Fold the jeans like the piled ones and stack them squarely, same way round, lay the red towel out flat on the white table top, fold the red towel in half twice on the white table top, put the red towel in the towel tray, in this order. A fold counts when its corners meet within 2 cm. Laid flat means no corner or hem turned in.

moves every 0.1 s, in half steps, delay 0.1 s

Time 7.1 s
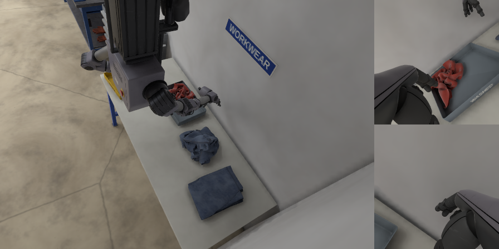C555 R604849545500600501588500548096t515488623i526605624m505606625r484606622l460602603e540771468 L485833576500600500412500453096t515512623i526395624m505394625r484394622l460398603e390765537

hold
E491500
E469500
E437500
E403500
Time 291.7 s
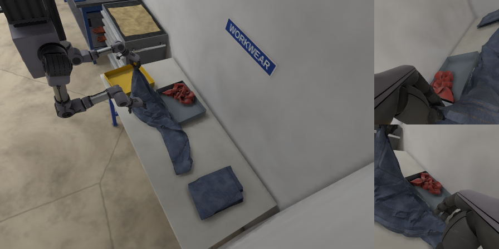C555 R464829503504600504572494569083t515498624i525596626m505596625r485595622l462595607e369787459 L453833607517599498402517511000t511459623i521451625m505449627r489453622l472452609e357783565

L506498490 B499507500
L506498490 B499506500
L506500490 B499506500
L505498494 B499505500
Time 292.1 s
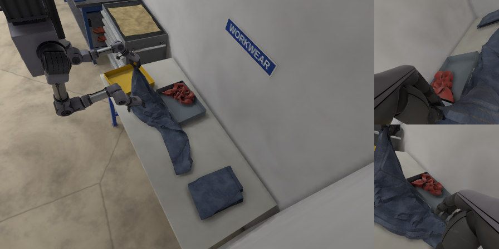C555 R463829506504600504572494569083t515498624i525596626m505596625r485595622l462595607e368787462 L453833606517599498402517511000t511459623i521451625m505449627r489453622l472452609e356783565

L504498495 B500504500
L504498495
B500502500
L501498498
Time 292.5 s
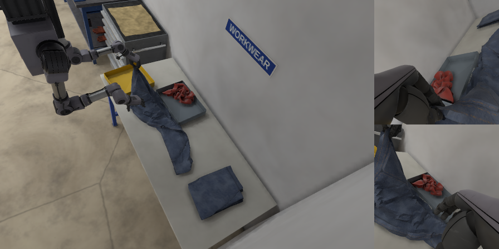C555 R462829507504600504572494569083t515498624i525596626m505596625r485595622l462595607e367787463 L453833607517599498402517511000t511459623i521451625m505449627r489453622l472452609e356783566

hold
hold
hold
hold
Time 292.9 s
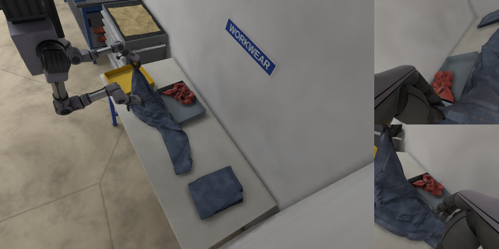C555 R461829507504600504572494569083t515498624i525596626m505596625r485595622l462595607e366787463 L453833607517599498402517511000t511459623i521451625m505449627r489453622l472452609e356783566

R493532505503492497500
R484566510505484497500
R478584510507480495500
R481582510508480494500
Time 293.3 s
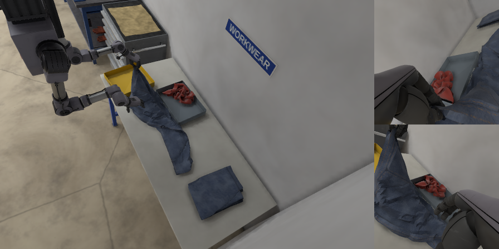C555 R460836508505600506568493573083t515498624i525596626m505596625r485595622l462595607e366787461 L453833607517599498402517511000t511459623i521451625m505449627r489453622l472452609e356783566

R481580510507480495500
R478580510507480495500
R480578511507480495500
R481576510507480495500
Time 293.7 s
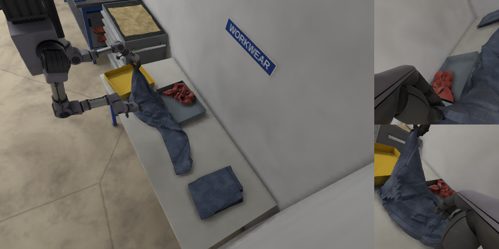C555 R456852511507599511557487581083t515498624i525596626m505596625r485596622l462595607e367787458 L453833607517599498402517511000t511459623i521451625m505449627r489453622l472452609e356783566

R490546505505488497500
R496516502
hold
hold
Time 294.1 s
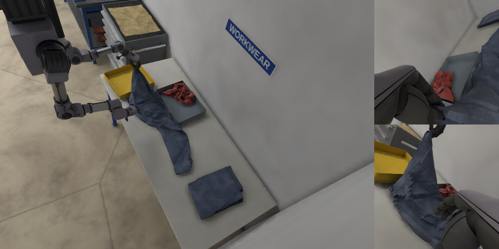C555 R453863512508598515549482586083t515498624i525596626m505596625r485595622l462595607e370788456 L453833607517599498402517511000t511459623i521451625m505449627r489453622l472452609e356783566

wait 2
R502498501
hold
R503500503500498500500
R500500503
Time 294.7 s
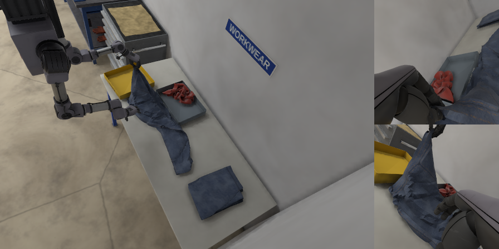C555 R453863512508598515549482586083t515498624i525596626m505596625r485595622l462595607e370788456 L453833607517599498402517511000t511459623i521451625m505449627r489453622l472452609e356783566

hold
hold
R500482500500502500500 L495506512500508494500
R500462500501502498500 L493514523498516490500
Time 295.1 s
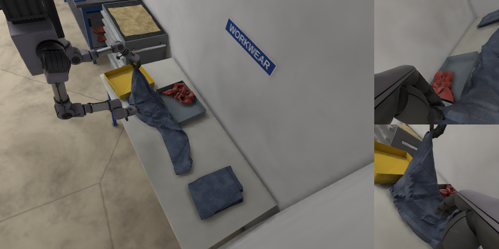C555 R453862513508598515548483586083t515498624i525596626m505596625r485595622l462595607e370788457 L453833607518598498402518512000t511459623i521451625m505449627r489453622l472452609e356783566

R499454502503502500500 L488518532496518486500
R502454501503504500500 L489516531496518486500
R500452500503504500500 L488516532498518485500
R500452500 L488516532498518485500
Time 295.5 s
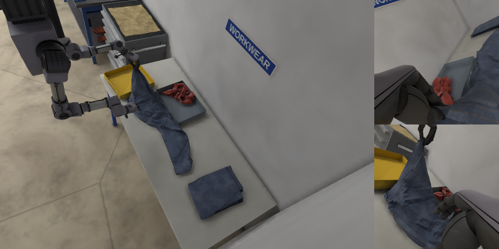C555 R453853512509598517550481584083t515498624i525596626m505596625r485595622l462595607e367787456 L451837612526596493407527524000t511459623i521451625m505449627r489453622l472452609e353783575

R500452500501502498500 L488518532496518486500
R500456500501502498500 L491516529496518486500
R499474502 L494508522498512490500
R500490500
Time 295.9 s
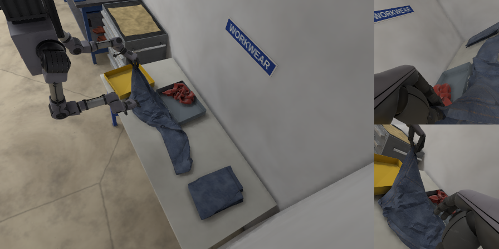C555 R453843512510598518551479583083t515498624i525596626m505596625r485596622l462595607e363787455 L449840618534593487413536534000t511459623i521451625m505449627r489453622l472452609e353780586

hold
L500498500
R502500501
R502502501
R500508500e500508497 Le496510499
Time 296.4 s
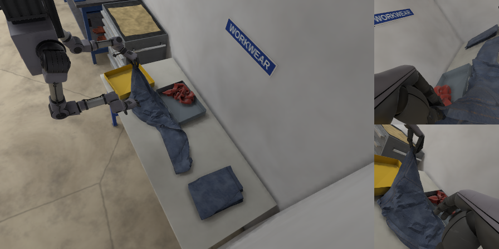C555 R453843512510598518551480584083t515498624i525596626m505596625r485596622l462595607e363787455 L449840618535593487414537535000t511459623i521451625m505449627r489453622l472452609e353779588

R500514500e498516499 L499496502e493520499
R500522500e498524499 Le490528496
R502526501e498526499 Le490532496
R500530500e498532499 Le491536498
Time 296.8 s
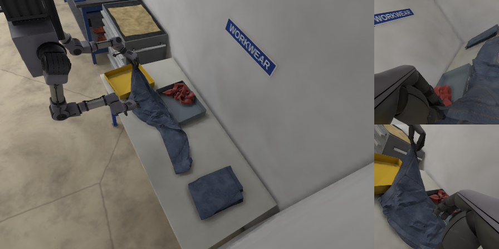C555 R453846512510598518551480584083t515498624i525596626m505596625r485595622l462595607e363789455 L449840618535593487414537535000t511459623i521451625m505449627r489453622l472452609e352782588

R499536502e498536499 Le491540498
R499538502e498538499 Le490542499
R502540501e500540500 Le492544501
R500542500e498542499 Le492544501
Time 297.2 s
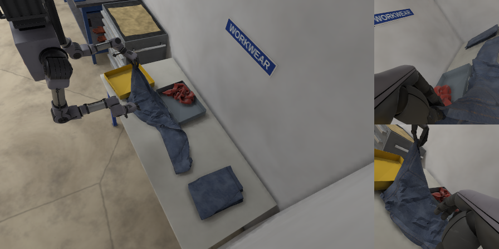C555 R453854512510598518551479584083t515498624i525596626m505596625r485595622l462595607e363797455 L449840618535593487414537535000t511459623i521451625m505449627r489453622l472452609e350790587

R500542500e498542499 Le493544502
R499544502e498542499 Le495544503
R502542501e500544500 Le496544505
R502538501e498542499 Le497542503
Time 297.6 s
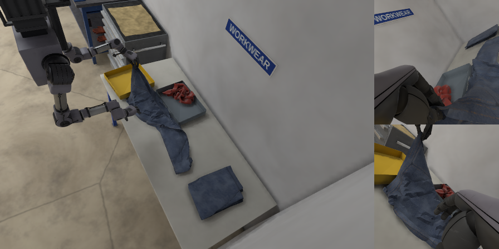C555 R453863512510598518551479584083t515498624i525596626m505596625r485596622l462595607e363806455 L449840618535593487414537535000t511459623i521451625m505449627r489453622l472452609e348800587

R500536500e498540499 Le499538504
R499532502e498534499 L502500501e499532504
R499528502e498526499 Le500526503
R502522501e500522500 Le500520503
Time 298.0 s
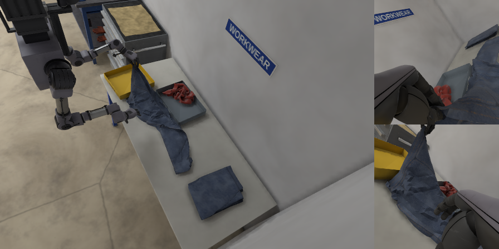C555 R453871512510598518551480584083t515498624i525596626m505596625r485595622l462595607e363814455 L449840618535593487414537535000t511459623i521451625m505449627r489453622l472452609e348808588

R500518500
R500510500e498510499 L499500502e499510502
hold
hold
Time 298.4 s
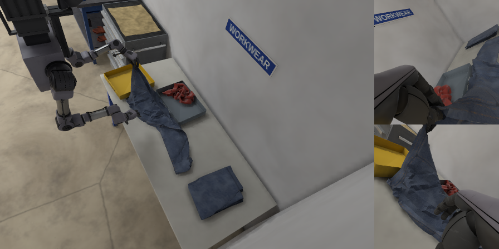C555 R454874512510598518551479584083t515498624i525596626m505596625r485595622l462595607e363817455 L449840618535593487414537535000t511459623i521451625m505449627r489453622l472452609e348811588

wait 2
L500498500
L501498498
L503498497 B499502500
L505500497 B499504500
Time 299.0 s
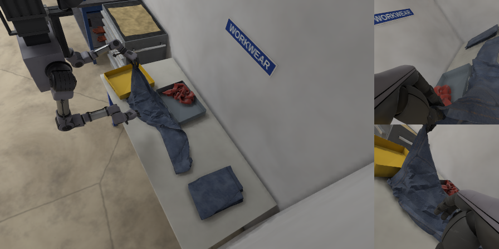C555 R453874512510598518551480584083t515498624i525596626m505596625r485595622l462595607e363818455 L449840618535593487414537535000t511459623i521451625m505449627r489453622l472452609e348811588

L505500497 B499505500
L508498494 B498506500
L512498489 B498507500
L511500488 B497508500
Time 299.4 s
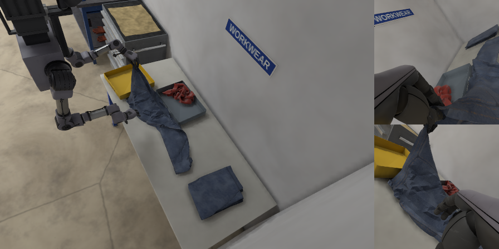C555 R452874514510598518551480584083t515498624i525596626m505596625r485596622l462595607e362818456 L450840618535593487414537535000t511459623i521451625m505449627r489453622l472452609e348811588

L513500488 B497509500
L515498486 B497511500
L516498485 B497512500
L520498483 B496513500
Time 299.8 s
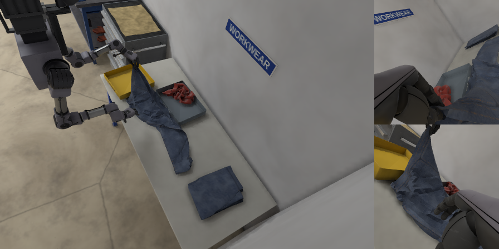C555 R449874516510598518551480584083t515498624i525596626m505596625r485595622l462595607e359818459 L449840618535593487414537535000t511459623i521451625m505449627r489453622l472452609e348812588

L520500483 B496513500
L521498479 B496514500
L523496480 B495515500
L524498479 B495516500
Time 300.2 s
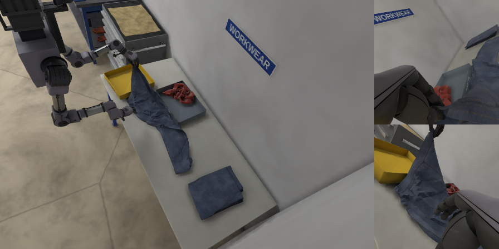C555 R445874520510598518551480584083t515498624i525596626m505596625r485595622l462595607e355818463 L450840618535593487414537535000t511459623i521451625m505449627r489453622l472452609e348811589

L521500479 B495516500
L525498477 B495516500
L524498478 B495516500
L525498477 B495517500
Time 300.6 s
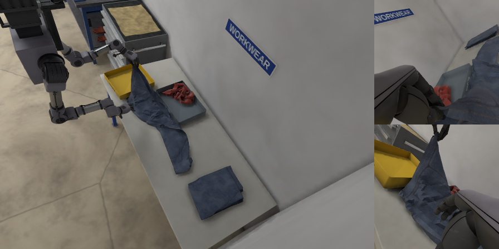C555 R440874525510598518551480584083t515498624i525596626m505596625r485596622l462595607e350818468 L449840618535593487414537535000t511459623i521451625m505449627r489453622l472452609e347811589

L525498477 B495517500
L525498477 B495517500
L523500477 B495516500
L525498477 B495516499
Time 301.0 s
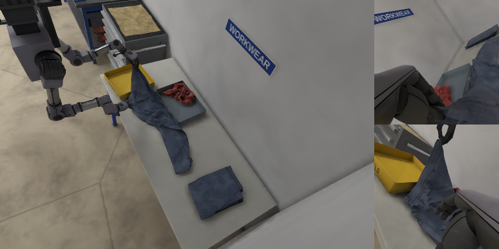C555 R435874531510598518551480584083t515498624i525596626m505596625r485596622l462595607e344818473 L449840618535593487414537535000t511459623i521451625m505449627r489453622l472452609e347809590

L524498478 B495516499
L521498479 B495516500
L521498479 B496515500
L523498480 B496514500
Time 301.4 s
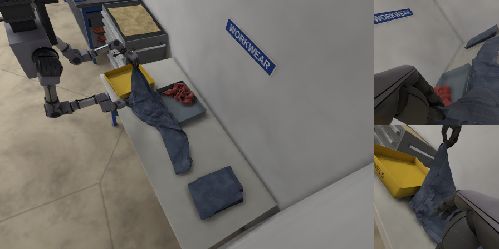C555 R430874535510598518551480583083t515498624i525596626m505596625r485595622l462595607e339818478 L449840618535593487414537535000t511459623i521451625m505449627r489453622l472452609e346808591

R502500501 L521498481 B496513500
L519498482 B496513500
L516500485 B496512500
L516498488 B497511500
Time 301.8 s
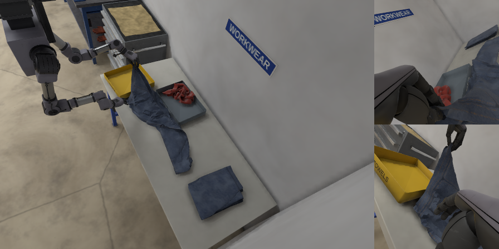C555 R425874540510598518551480583083t515498624i525596626m505596625r485595622l462595607e335818482 L449840618535593487414537535000t511459623i521451625m505449627r489453622l472452609e345806593

L515496486 B497510500
L512498489 B497508500
L511498491 B498507500
L508500491 B498506500
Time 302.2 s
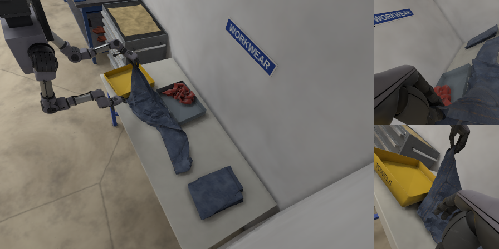C555 R422874543510598518551480583083t515498624i525596626m505596625r485595622l462595607e331818486 L449840618535593487414537535000t511459623i521451625m505449627r489453622l472452609e344804594

L507498495 B499505500
L504498495 B499503500
B499502500
L503498500
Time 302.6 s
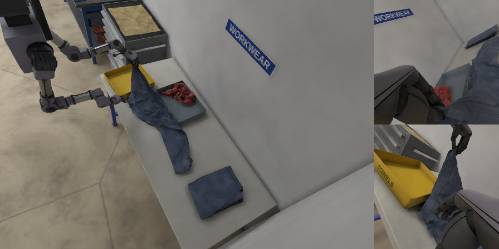C555 R421874544510598518551480583083t515498624i525596626m505596625r485595622l462595607e330818487 L449840618535593487414537535000t511459623i521451625m505449627r489453622l472452609e344804595

hold
hold
hold
hold
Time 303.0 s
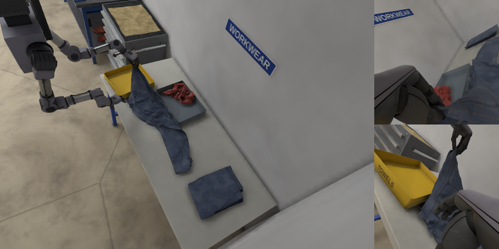C555 R421874544510598518551480583083t515498624i525596626m505596625r485595622l462595607e330818487 L449840618535593487414537535000t511459623i521451625m505449627r489453622l472452609e344804595

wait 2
R502502504t500501500r500501500
R510508519501500498500t500505500i500497500m500496500r500497500l501497501
R521516537504502498500i500495500m500495500r500496500l501496502
R527522548504502498500
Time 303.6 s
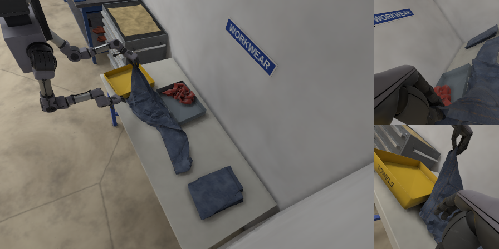C555 R422875547511598518551479583078t515501624i525594626m505594625r485594622l462593608e332818490 L449840618535593487414537535000t511459623i521451625m505449627r489453622l472452609e344804595

R529522549504502498500t500508500i500497500r500498500
R529520546504502495500t499500500i500499500
R529520546504504495500t500499500
R527520548505504497500
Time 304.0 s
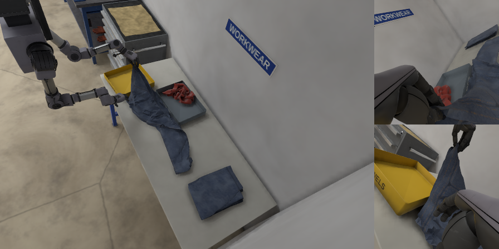C555 R428880557513597521552475582071t515505624i524591625m505591625r485591622l463589609e339819499 L449840618535593487414537535000t511459623i521451625m505449627r489453622l472452609e344804595

R526518544
R516512527t500499500
R506504511
hold
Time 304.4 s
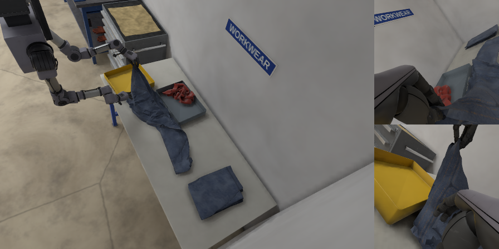C555 R433883564514596523553473580073t515503624i524591625m505591625r485591622l463589609e343819503 L450840618535593487414537535000t511459623i521451625m505449627r489453622l472452609e344804595

hold
hold
hold
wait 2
R509506514496502502500 L500504500
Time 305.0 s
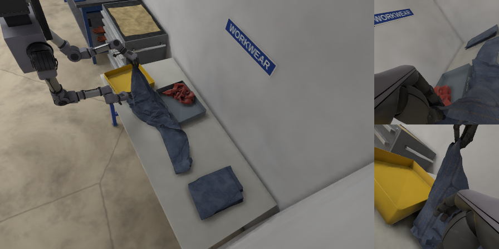C555 R433883564514596523553473580073t515503624i524591625m505591625r485591622l463589609e343819503 L449840618535593487414537535000t511459623i521451625m505449627r489453622l472452609e344804595

R520512526490502505500 L501508498
R526514534489502506500 L501510498
R523516531489502506500 L501510498
R520516528488502508500 L500512497
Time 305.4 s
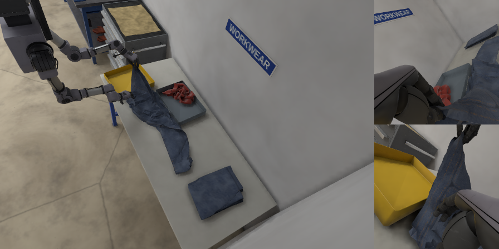C555 R436885568512598518555479581073t515503624i524591625m505591625r485591622l463589609e348818509 L450842617535593487414537535000t511459623i521451625m505449627r489453622l472452609e344804595

R522518527489502506500 L500512500
R519524521493500505500 L503514500
R508532512 L500520500
R505536507 L498524499
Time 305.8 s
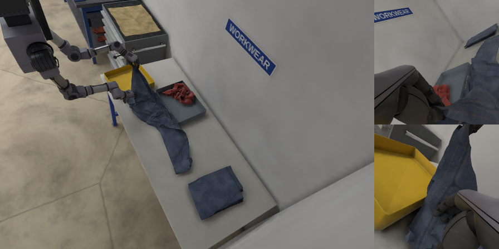C555 R440889573507599511556487582073t515503624i524591625m505591625r485591622l463589609e356816515 L450844617535593487414537535000t511459623i521451625m505449627r489453622l472452609e344804595

R505536507 L500522500
R505522507 L501512498
hold
R500500500
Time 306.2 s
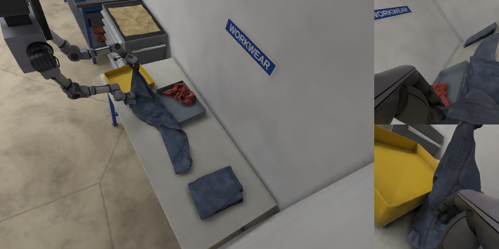C555 R441896574507599511556487582073t515503624i524591625m505591625r485591622l463589609e361815517 L450849617535593487414537535000t511459623i521451625m505449627r489453622l472452609e344804595

L500500500
L500500500
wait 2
R502506501
R502510501
R502512501
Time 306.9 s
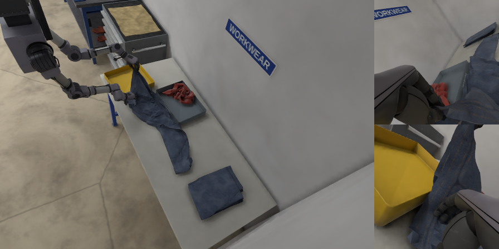C555 R441896574507599511556487582073t515503624i524591625m505591625r485591622l463589609e361815517 L450849617535593487414537535000t511459623i521451625m505449627r489453622l472452609e344804595

R500510503
R500512503
R502512504
R502512501
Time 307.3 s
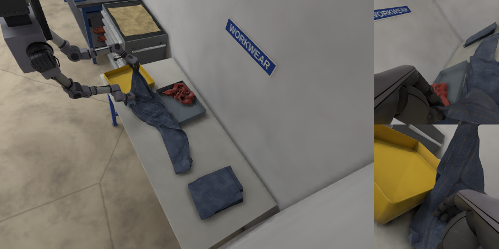C555 R441899575507599511556487582073t515503624i524591625m505591625r485591622l463589609e363814517 L450849617535593487414537535000t511459623i521451625m505449627r489453622l472452609e344804595

R502512501
R500512500
R502512501
R499514502
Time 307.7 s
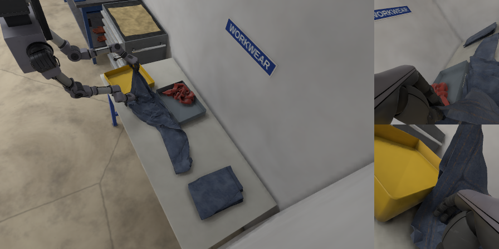C555 R442901575507599511556487582073t515503624i524591625m505591625r485591622l463589609e365814518 L450849617535593487414537535000t511459623i521451625m505449627r489453622l472452609e344804595

R498500499
Rt499503501
R497500497m500499500
hold
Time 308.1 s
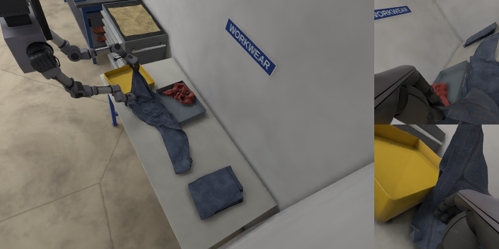C555 R442901575507599510556488582074t515502624i524591625m505591625r485591622l463589609e365814518 L450849617535593487414537535000t511459623i521451625m505449627r489453622l472452609e344804595

hold
Rt499501500
Ri500497500m500497500r500498500l500498500
Rt500503500i500495500m500495500r500496500l501496500
Rm500495500r500496500l501496500
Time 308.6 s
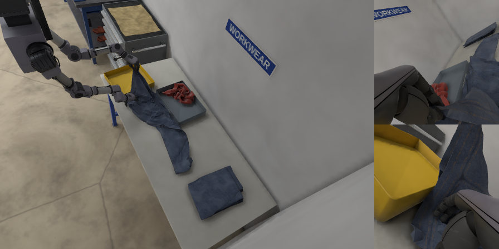C555 R442901575507599511556487582073t515503625i524590625m505590625r485591622l463588609e365814518 L450849617535593487414537535000t511459623i521451625m505449627r489453622l472452609e344804595

Rt500503500i500495500m500495500r500496500l500499499
Rt500503500i500495500m500495500r500496500l500502498
Rt500503500i500495500m500495500r500495500
Rt500504500i500495500m500495500r500495500
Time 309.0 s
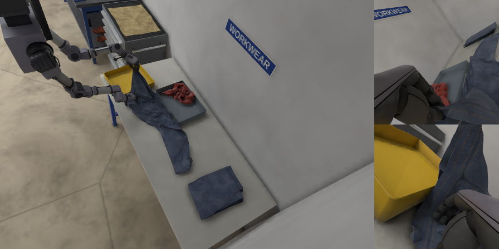C555 R442901575507599511556487582064t515505625i524584625m505584625r486586622l465582611e365814518 L450849617535593487414537535000t511459623i521451625m505449627r489453622l472452609e344804595

Rt500504500i500495500m500495500r500495500l500498499
Rt500504500i500495500m500495500r500495500l501495500
Rt500504500i500495500m500495500r500495500l501494500
Rt500504500i500495500m500495500r500495500l501494500
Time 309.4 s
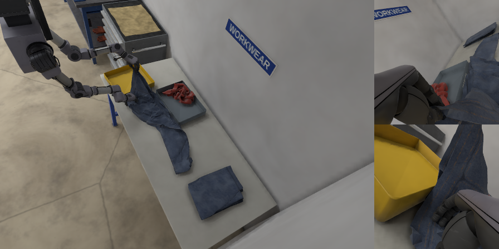C555 R442901575507599511556487582054t515509625i523577625m505578625r486580622l465581609e365814518 L450849617535593487414537535000t511459623i521451625m505449627r489453622l472452609e344804595

R500502500t500504500i500495500m500495500r500494500l501494500
Rt500505500i500495500m500495500r501494500l501494500
R499504502t500505500i500495500m500495500r501494500l501494500
Rt500505500i500495500m500495500r501494500l501495500
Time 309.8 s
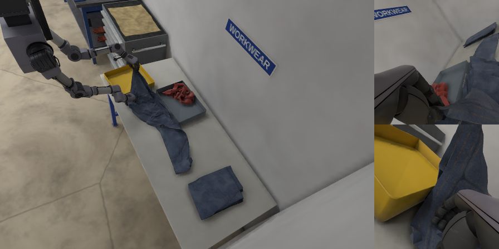C555 R442901575507599511556487582044t515513625i523571625m505572625r487573622l466573609e365814518 L450849617535593487414537535000t511459623i521451625m505449627r489453622l472452609e344804595

R499504502t500506500i500495500m500494500r501494500l501495500
R499504502500500500500t500507500i499495500m500494500r501494500l501495500
Rt500507500i499495500m500494500r501494499l501496500
Rt500507500i499494500m500494500r501494499l501496500
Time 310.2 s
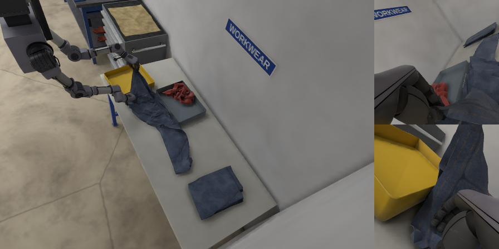C555 R442901575507599510556488582034t515516625i522565626m505565626r488566622l468566609e365814518 L450849617535593487414537535000t511459623i521451625m505449627r489453622l472452609e344804595

Rt500508500i499494500m500494500r501494500l501496500
Rt500508500i499494500m500494500l501496500
Rt500509500i499494500m500494500r500495500l501496500
Rt500509499i499493499m500494499r501494500l501496500
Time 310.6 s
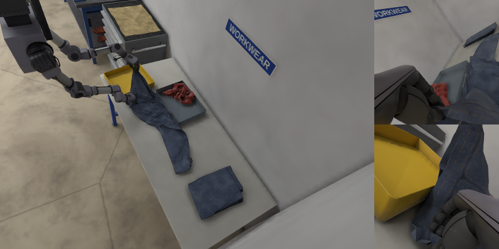C555 R442901575506599510556488582021t515522625i521558626m505558626r488559622l469561609e365814518 L450849617535593487414537535000t511459623i521451625m505449627r489453622l472452609e344804595

Rt500509499i499493499m500494499r500494500l501496500
Rt501509499i499494499m500494499r500495500l501496500
Ri500495499m500494499r501494500l501496500
R500504500m500498499r500495500l501495500
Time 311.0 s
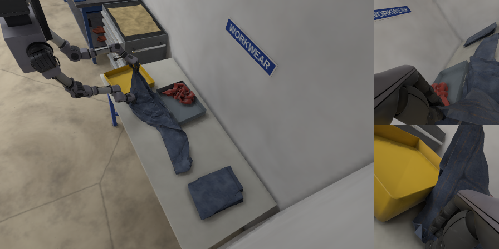C555 R442901575507599510556488582008t514529625i521551626m505552626r489552622l470556609e365814518 L450849617535593487414537535000t511459623i521451625m505449627r489453622l472452609e344804595

Rt502521494i499490497m500495498l501493500
R500504500t504533487i499484493m500493496
Rt505538482i498480491m500490495
Rt505538481
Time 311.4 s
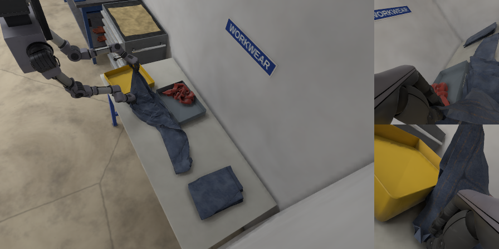C555 R442901575507599511556487582002t514533625i521549625m505549625r489547622l472549609e365814518 L450849617535593487414537535000t511459623i521451625m505449627r489453622l472452609e344804595

Ri498480490m500489495
Rt506538482i498480490m500488494
Rt506538482m500487494
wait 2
R501488493t506539481m500486493
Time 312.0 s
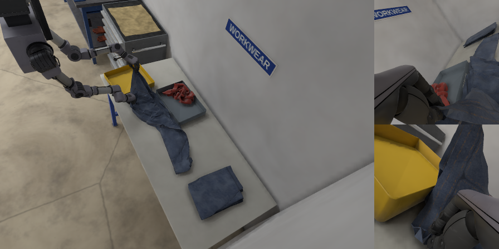C555 R442901575507599511556487582000t514534624i520548625m505550626r489547622l472548609e365814518 L450849617535593487414537535000t511459623i521451625m505449627r489453622l472452609e344804595

R502470486
R503460484
R505458485
R506458484
